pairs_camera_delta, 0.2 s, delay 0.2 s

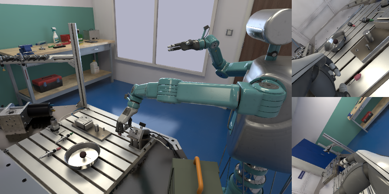R 179 -282 961, -66 27 -70, -73 1 69, 96, tips 15 -12 123, 21 106 124, 4 106 125. L -112 182 914, -2 90 44, 56 -35 75, 12, tips 17 -27 106, 17 -66 107, 6 -43 74. Camera 1432, 2 -90 -44

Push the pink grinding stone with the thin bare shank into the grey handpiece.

R: position x=+0 y=+0 z=+0 | L: position x=-17 y=+11 z=+17 rotation rx=-0.1 ry=-3.7 rz=-1.9 grip=+1 thumb thumb_x=+0 thumb_y=+0 thumb_z=+0 index index_x=-1 index_y=-1 index_z=+0 middle middle_x=+0 middle_y=+0 middle_z=+0
